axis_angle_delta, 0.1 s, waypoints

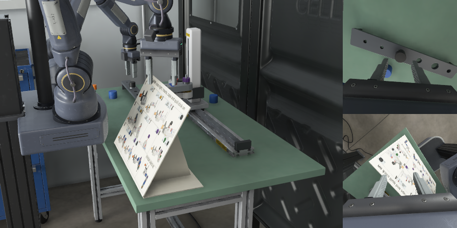R 284 -399 331, 0 0 -100, -84 54 1, 60. L 411 492 120, 0 0 -100, 27 -96 0, 53. Base. Camera -81 -1532 664, 31 89 -34, 94 -33 -2

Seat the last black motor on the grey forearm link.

right position: 0.0 0.0 0.0
left position: 0.0 0.0 -4.0; rotation: -0.39 0.16 0.91 0.8
base: 0.0 0.0 0.0
